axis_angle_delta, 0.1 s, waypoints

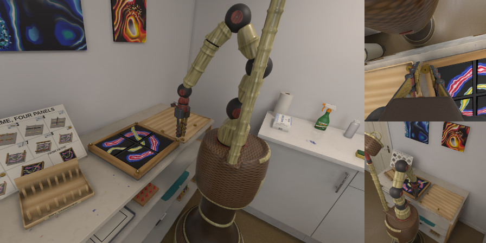R 334 54 963, 0 0 -100, 18 98 0, 24. Base. Camera -106 883 1515, 41 -79 -45, -86 -51 10

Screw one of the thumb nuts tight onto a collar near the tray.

position: 1.2 0.0 -1.6; rotation: -0.43 0.14 -0.89 0.2; gripper: 1.4
base: 0.0 0.0 0.0
